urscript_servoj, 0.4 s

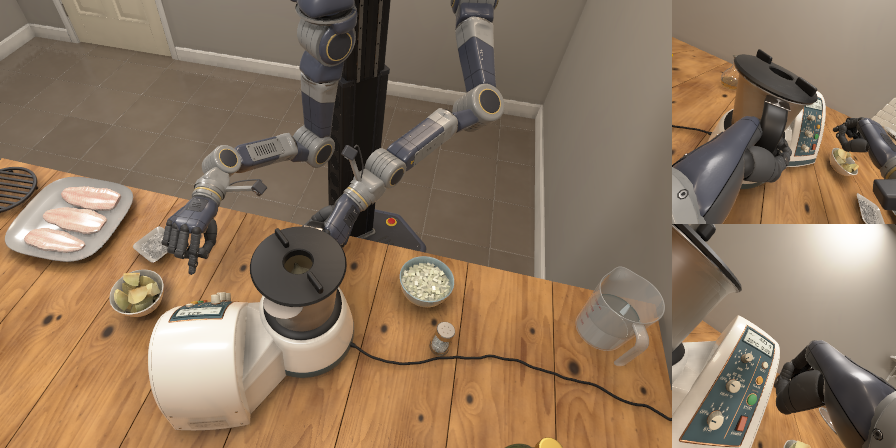R joints 86 12 -13 98 54 -42 -48, 346 -657 181, 54 -46 -71, 53 -46 71, 0, tips 31 55 85, 17 54 126, 6 44 83, -11 41 79, -27 40 76. L joints -35 61 -67 46 55 -16 72, 374 -443 177, -41 -79 -46, -89 46 0, 0, tips 16 -53 119, 21 -59 125, 4 -45 123, -12 -50 122, -27 -57 109. Torso joints 664. Camera 927 -659 926, -56 31 -77, 49 87 0
servoj([1.5072, 0.2169, -0.2280, 1.7080, 0.9499, -0.7281, -0.8350]) # right
rq_move(255) # right
set_thumb([0.031, 0.055, 0.085]) # right
set_index([0.017, 0.054, 0.126]) # right
set_middle([0.006, 0.044, 0.083]) # right
set_ring([-0.011, 0.041, 0.079]) # right
set_little([-0.027, 0.040, 0.076]) # right
servoj([-0.6107, 1.0719, -1.1677, 0.8015, 0.9601, -0.2874, 1.2488]) # left
rq_move(255) # left
set_thumb([0.016, -0.053, 0.119]) # left
set_index([0.021, -0.059, 0.125]) # left
set_middle([0.004, -0.045, 0.123]) # left
set_ring([-0.012, -0.050, 0.122]) # left
set_little([-0.027, -0.057, 0.109]) # left
set_torso([0.664])

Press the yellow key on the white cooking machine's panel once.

servoj([1.4958, 0.2235, -0.2322, 1.6875, 0.9497, -0.7080, -0.8382]) # right
set_thumb([0.022, 0.045, 0.080]) # right
set_index([0.017, 0.050, 0.125]) # right
set_middle([0.006, 0.043, 0.075]) # right
set_ring([-0.010, 0.040, 0.067]) # right
set_little([-0.022, 0.039, 0.060]) # right
servoj([-0.6155, 1.0703, -1.1610, 0.8040, 0.9317, -0.2970, 1.2689]) # left
set_thumb([0.018, -0.065, 0.112]) # left
set_index([0.020, -0.048, 0.120]) # left
set_middle([0.005, -0.046, 0.122]) # left
set_ring([-0.013, -0.054, 0.122]) # left
set_little([-0.028, -0.058, 0.110]) # left
